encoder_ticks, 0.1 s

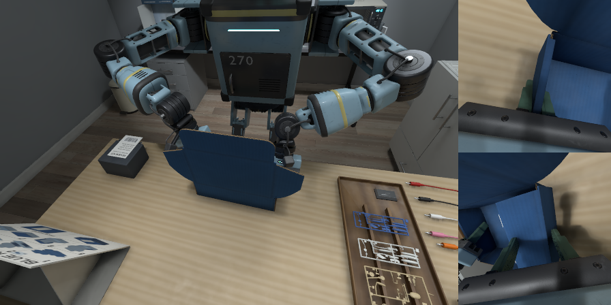R joints 104 37 -100 102 91 -55 65, 484 -88 79, 7 40 -91, -3 -92 -40, 62. L joints 102 33 -110 107 50 -64 85, 513 137 20, 43 -2 -90, -5 -100 0, 9. Torso joints 472. Base. Camera 942 124 602, -69 -21 -70, -23 97 -7
3226,2475,905,3210,3081,1422,2790,62,3206,2429,796,3263,2622,1317,3010,9,472,0,0,2048

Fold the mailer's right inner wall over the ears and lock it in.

3275,2397,833,3225,2937,1366,2941,62,3190,2425,789,3255,2587,1329,3026,8,472,0,0,2048
